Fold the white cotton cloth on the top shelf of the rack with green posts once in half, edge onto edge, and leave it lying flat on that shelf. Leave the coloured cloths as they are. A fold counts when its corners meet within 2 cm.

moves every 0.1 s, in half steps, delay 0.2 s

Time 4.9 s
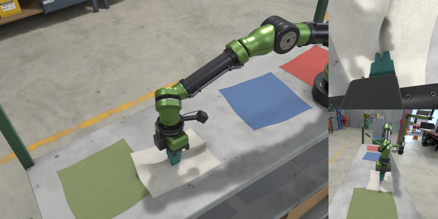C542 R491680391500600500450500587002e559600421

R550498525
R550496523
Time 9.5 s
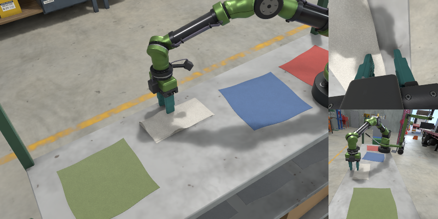C542 R484679446501600499450501587038e556593448

R500452498500500500522
R500424498
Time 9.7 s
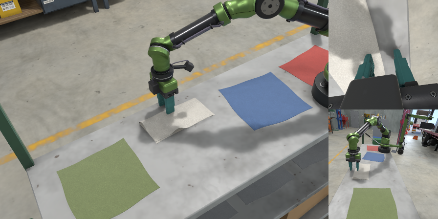C542 R484679446500600500450500587038e557592448

R500402498500500500540
R500394500500500500540
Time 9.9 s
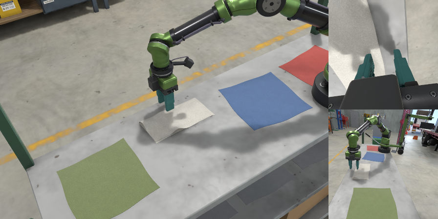C542 R484675446500600500450500587038e557591448

R500400500500500500539
R500422500
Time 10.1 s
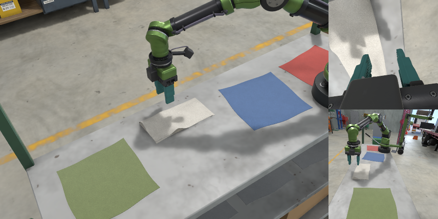C542 R484661446500600500450500587063e560585448

R500446500
R502474498
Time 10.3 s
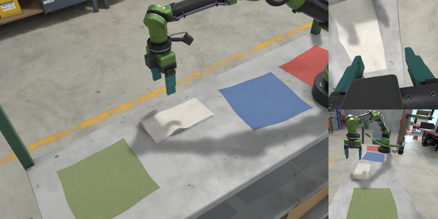C542 R484651446500600500450500587091e562583447

hold
R500500500
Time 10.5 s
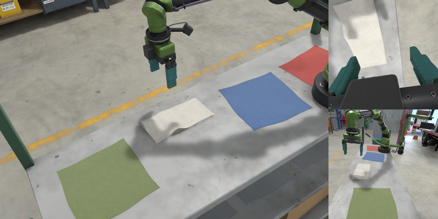C542 R484646446500600500450500587094e562583447

hold
hold
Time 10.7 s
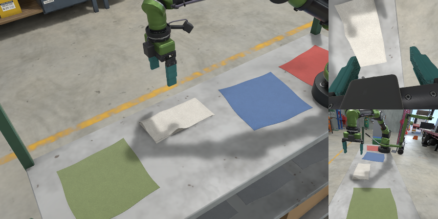C542 R484646446500600500450500587094e562583447

hold
hold
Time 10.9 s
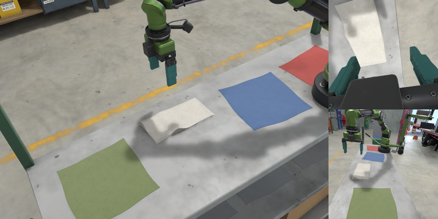C542 R484646446500600500450500587094e562583447

hold
hold
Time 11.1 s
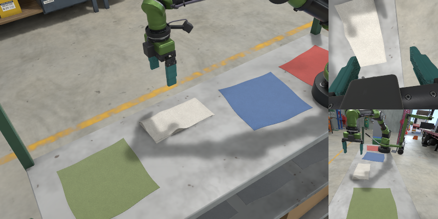C542 R484646446500600500450500587094e562583447

hold
hold
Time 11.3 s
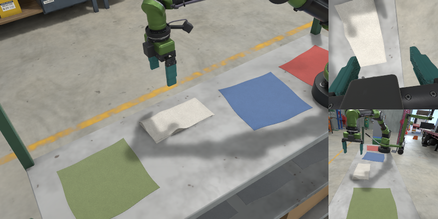C542 R484646446500600500450500587094e562583447

hold
hold
